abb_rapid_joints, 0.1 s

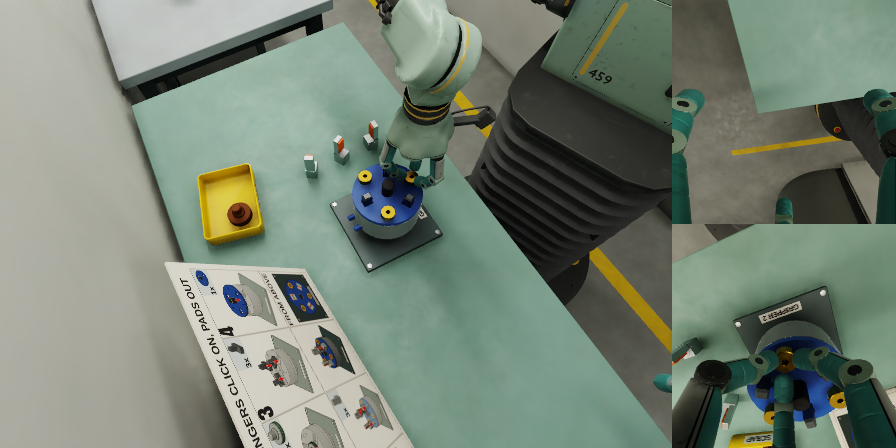R joints 125 39 -118 121 -95 87 -152, 408 -175 137, 0 0 -100, 94 33 0, 16, tips 0 -14 147, 15 9 147, -14 8 147. L joints 121 50 -105 95 -111 120 -86, 487 304 217, 0 0 -100, 0 -100 0, 142, tips 0 82 147, 71 -41 147, -71 -41 147. Torso joints 280. Base. Camera 731 3 689, -28 -34 -90, -68 73 -6
T_ROB_R: MoveAbsJ [124.6,38.8,-117.6,121.2,-94.7,87.1,-152.0], vmax, fine, tool0;
T_ROB_R: g_MoveTo 15.7;
T_ROB_R: Set_thumb [0.0,-14.3,146.8];
T_ROB_R: Set_index [15.2,8.8,146.8];
T_ROB_R: Set_middle [-13.6,7.7,146.7];
T_ROB_L: MoveAbsJ [120.8,49.5,-104.8,95.4,-110.7,120.0,-86.3], vmax, fine, tool0;
T_ROB_L: g_MoveTo 142.1;
T_ROB_L: Set_thumb [0.0,82.0,146.6];
T_ROB_L: Set_index [71.1,-41.0,146.5];
T_ROB_L: Set_middle [-71.1,-41.0,146.5];
Set_torso [279.8];
Set_base [0.0,0.0,0.0];

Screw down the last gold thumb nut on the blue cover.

T_ROB_R: MoveAbsJ [124.0,38.6,-117.9,121.3,-95.1,86.6,-161.6], vmax, fine, tool0;
T_ROB_R: g_MoveTo 9.4;
T_ROB_R: Set_thumb [0.0,-11.6,146.4];
T_ROB_R: Set_index [11.8,7.2,146.4];
T_ROB_R: Set_middle [-10.6,5.7,146.2];
Set_base [0.1,0.1,0.0];
